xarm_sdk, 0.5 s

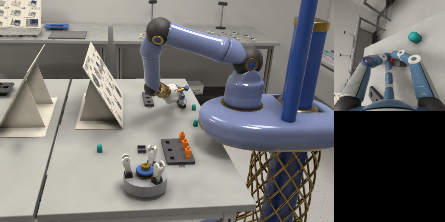R 221 -365 864, -63 -64 -44, 31 31 -90, 7, tips 0 -6 147, 13 6 146, -13 6 147. Base. Camera 560 1334 1526, -14 -91 -39, -99 14 4
arm.set_servo_cartesian([221.3, -365.5, 864.3, -116.1, -0.1, 135.1])
arm.set_gripper_position(41)
arm.move_thumb(0.0, -6.4, 146.8)
arm.move_index(12.7, 5.9, 146.3)
arm.move_middle(-12.7, 5.7, 146.6)
base.move(0.0, 0.0, 0.0)

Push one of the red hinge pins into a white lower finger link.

arm.set_servo_cartesian([221.9, -365.7, 907.9, -116.0, -0.1, 135.1])
arm.set_gripper_position(0)
arm.move_thumb(0.0, -0.1, 141.6)
arm.move_index(1.0, 1.0, 140.1)
arm.move_middle(-0.1, -0.3, 140.3)
base.move(0.1, 0.0, 0.0)
